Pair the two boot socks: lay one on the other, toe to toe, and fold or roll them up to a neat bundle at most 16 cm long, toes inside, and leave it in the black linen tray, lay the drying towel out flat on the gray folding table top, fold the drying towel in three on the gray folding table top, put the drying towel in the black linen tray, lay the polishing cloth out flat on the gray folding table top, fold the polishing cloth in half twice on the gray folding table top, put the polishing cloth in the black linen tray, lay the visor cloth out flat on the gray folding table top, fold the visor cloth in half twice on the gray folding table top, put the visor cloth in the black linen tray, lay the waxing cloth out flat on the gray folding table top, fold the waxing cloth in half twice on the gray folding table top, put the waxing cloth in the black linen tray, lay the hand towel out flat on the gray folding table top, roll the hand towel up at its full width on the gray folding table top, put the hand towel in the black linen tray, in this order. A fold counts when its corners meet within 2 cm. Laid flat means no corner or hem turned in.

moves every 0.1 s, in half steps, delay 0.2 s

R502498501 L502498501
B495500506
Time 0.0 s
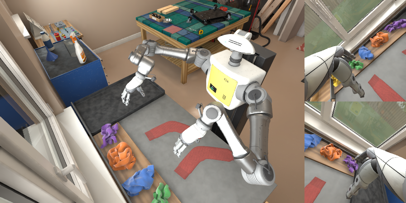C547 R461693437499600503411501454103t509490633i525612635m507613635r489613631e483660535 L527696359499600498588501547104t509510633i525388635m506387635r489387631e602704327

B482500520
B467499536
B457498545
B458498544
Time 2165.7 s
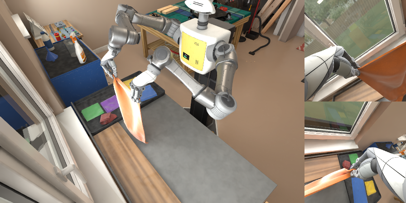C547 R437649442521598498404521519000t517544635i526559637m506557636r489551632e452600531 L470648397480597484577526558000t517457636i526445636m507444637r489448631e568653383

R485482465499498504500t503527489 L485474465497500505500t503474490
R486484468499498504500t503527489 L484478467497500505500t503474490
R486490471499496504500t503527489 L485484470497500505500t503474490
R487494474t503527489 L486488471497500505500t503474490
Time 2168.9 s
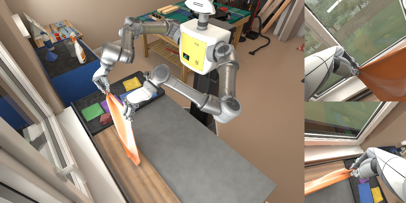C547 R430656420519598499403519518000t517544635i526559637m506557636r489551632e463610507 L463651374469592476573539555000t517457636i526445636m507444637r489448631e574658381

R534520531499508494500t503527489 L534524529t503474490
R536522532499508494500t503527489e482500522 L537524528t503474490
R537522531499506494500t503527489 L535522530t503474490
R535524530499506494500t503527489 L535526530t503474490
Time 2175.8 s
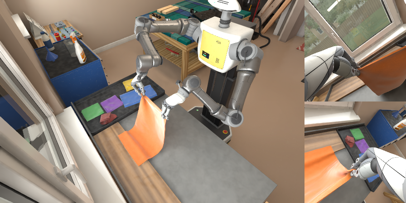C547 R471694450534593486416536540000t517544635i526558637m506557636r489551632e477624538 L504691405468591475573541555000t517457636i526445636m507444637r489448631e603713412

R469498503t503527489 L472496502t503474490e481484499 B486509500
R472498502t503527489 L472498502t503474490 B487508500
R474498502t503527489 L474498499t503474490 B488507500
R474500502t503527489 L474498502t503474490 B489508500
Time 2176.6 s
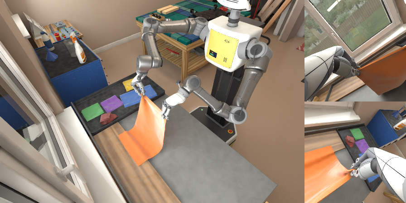C547 R471694450534593486416536540000t517544635i526558637m506557636r489551632e489626538 L504691404468591475573541555000t517457636i526445636m507444637r489448631e607709414

R483500503t503527489 L482498502t503474490 B492505500
R484500501t503527489 L484500501t503474490 B493504500
R486498502t503527489 L486498502t503474490 B494504500
R488498504t503527489 L489496502t503474490 B494504500
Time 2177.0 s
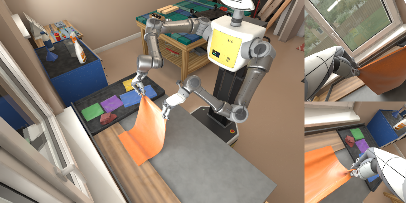C547 R472694450534593486416536540000t517544635i526558637m506557636r489551632e494627537 L504691405468591475573541555000t517457636i526445636m507444637r489448631e609708415

R492496501t503527489 L492496501t503474490 B495503500
R494496501t503527489 L494498501t503474490 B496502500
R494498501t503527489 Lt503474490 B497502500
R496500502t503527489 L497498500t503474490
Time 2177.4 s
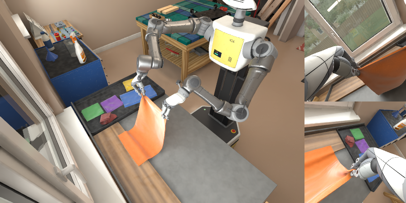C547 R472694450534593486416536540000t517544635i526558637m506557636r489551632e497627537 L504691405468591475573541555000t517457636i526445636m507444637r489448631e610707416

Rt503527489 Lt503474490
Rt503527489 Lt503474490
Rt503527489 Lt503474490
Rt503527489 Lt503474490
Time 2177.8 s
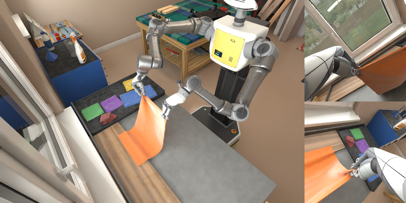C547 R471694450533593486416536540000t517544635i526558637m506557636r489551632e498627537 L504691405468591475573541555000t517457636i526445636m507444637r489448631e610706416

Rt503527489 Lt503474490
Rt503527489 Lt503474490
Rt503527489 Lt503474490
Rt503527489 Lt503474490
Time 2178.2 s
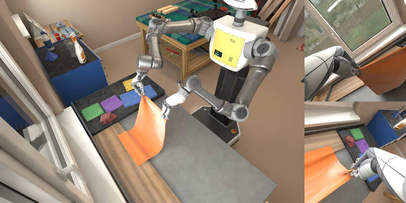C547 R471694450533593486416536540000t517544635i526558637m506557636r489551632e498627537 L504691405468591475573541555000t517457636i526445636m507444637r489448631e610706416

Rt503527489 Lt503474490
Rt503527489 Lt503474490
Rt503527489 Lt503474490
Rt503527489 Lt503474490
Rt503527489 Lt503474490
R507504505t503527489 L507504505t503474490
R513512509498502499500t503527489 L515510510t503474490
R520520517500504497500t503527489 L524520514t503474490
R527528521500504497500t503527489 L532530520t503474490
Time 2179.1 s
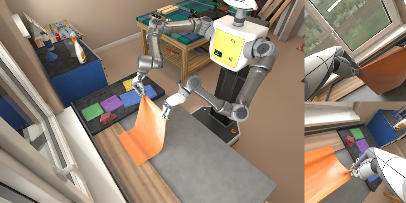C547 R472695451533593486416536540000t517544635i526558637m506557636r489551632e498628537 L505692405468591475573541555000t517457636i526445636m507444637r489448631e610707416

R530534523498504496500t503527489 L536534522499500502500t503474490
R532536527498504496500t503527489 L536536525t503474490
R533534526498504496500t503527489 L536538525t503474490
R532534525498504496500t503527489 L533538526t503474490
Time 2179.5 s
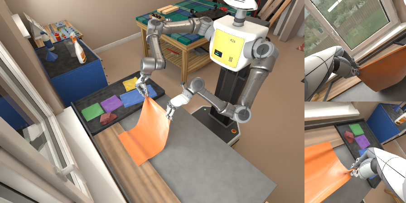C547 R477701455535592484418539543000t517544635i526558637m506557636r489551632e496630542 L511698409467591474572542555000t517457636i526445636m507444637r489448631e616713418

R530534523499504494500t503527489 L533536526t503474490
R530534523499506494500t503527489 L534536524499500502500t503474490
R532536525498506496500t503527489e494514515 L536534522t503474490e540524509
R535534527498504496500t503527489 L536534522t503474490
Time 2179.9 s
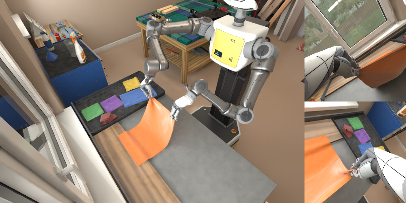C547 R484709460537591482421542545000t517544635i526558637m506557636r489551632e494633547 L518707415467591474572542555000t517457636i526445636m507444637r489448631e624720421

R535534527498504496500t503527489 L536536522499500502500t503474490
R532536527498506496500t503527489 L536538525t503474490
R530536526498506496500t503527489 L535538527t503474490
R532534527498506496500t503527489 L534536524499500502500t503474490
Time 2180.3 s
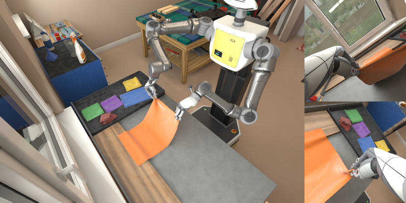C547 R490717465539590478424544547000t517544635i526558637m506557636r489551632e492636552 L525715419465590473571544554000t517457636i526445636m507444637r489448631e632725424

R532534527498504496500t503527489 L536538522t503474490
R532536525498504496500t503527489 L536538522499502502500t503474490
R530538523498506496500t503527489 L536538522499502502500t503474490e545516512
R530536523500506497500t503527489 L536538522499500502500t503474490
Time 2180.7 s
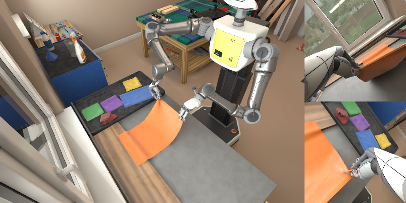C547 R497725470540588475427547549000t517544635i526558637m506557636r489551632e491641557 L532723425464589472571545554000t517457636i526445636m507444637r489448631e642731429

R532536525500506497500t503527489 L536538522t503474490
R532538525498506496500t503527489 L534538524499500502500t503474490
R530538526498506496500t503527489e499520512 L534538524t503474490
R529536525497506498500t503527489 L534540524499500502500t503474490
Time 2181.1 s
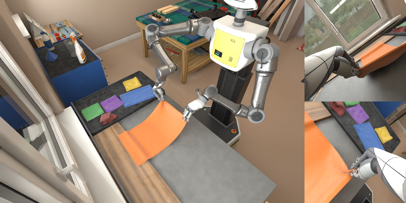C547 R503733475541587473430549552000t517544635i526558637m506557636r489551632e491646560 L539731429463589472571546553000t517457636i526445636m507444637r489448631e652735433

R530534523497504498500t503527489 L534540521499500502500t503474490e545506517
R532536525500504497500t503527489 L534540521499500502500t503474490
R532536525500504497500t503527489 L534538524499500502500t503474490
R533536523497504498500t503527489 L534538524t503474490
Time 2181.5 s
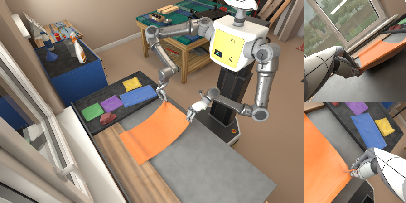C547 R509741480542586469433552553000t517544635i526558637m506557636r489551632e490650564 L546739434462588471570548553000t517457636i526445636m507444637r489448631e661737438

R532534525497504498500t503527489 L533538523t503474490
R532536525498504496500t503527489 L534538521t503474490e539502515
R527530521t503527489 L529532518t503474490
R521522515498502499500t503527489 L522526513t503474490
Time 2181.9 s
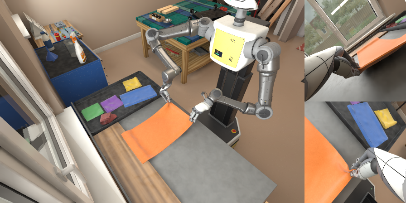C547 R515749485542584467436554555000t517544635i526558637m506557636r489551632e491657567 L553748439462588470570548553000t517457636i526445636m507444637r489448631e671739444

R513512509t503527489 L516516509t503474490
Rt503527489 Lt503474490
Rt503527489 Lt503474490
Rt503527489 Lt503474490
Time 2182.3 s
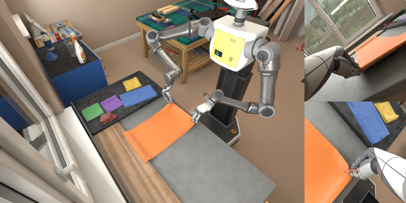C547 R519753487543584466437555555000t517544635i526558637m506557636r489551632e491661569 L557753442462587470570548553000t517457636i526445636m507444637r489448631e676739446

Rt503527489 Lt503474490
Rt503527489 Lt503474490
Rt503527489 Lt503474490
R504500505t503527489 L505502503t503474490
R507506507t503527489 L508506506t503474490
R513510509t503527489 L513508509t503474490
R516512509500498500500t503527489 L516510509t503474490
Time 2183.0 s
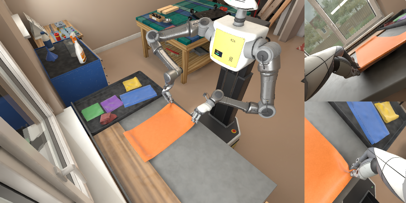C547 R519753487543584466437555555000t517544635i526558637m506557636r489551632e491661570 L557753442462588470570548553000t517457636i526445636m507444637r489448631e677739447

R518514510t503527489 L518512510t503474490
R518514513t503527489 L518512510t503474490
R518512513500498500500t503527489 L518512510t503474490
R518510513t503527489 L518510510t503474490e514496500
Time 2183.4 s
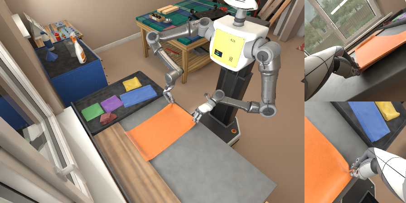C547 R522756489543584466437555554000t517544635i526558637m506557636r489551632e492664570 L559755444462588470570548553000t517457636i526445636m507444637r489448631e680739449

R519512511500498500500t503527489 L519512511t503474490
R518512510500498500500t503527489 L518510510t503474490
R516508509500498500500t503527489 L514508508t503474490
R511504505t503527489 L509504504t503474490
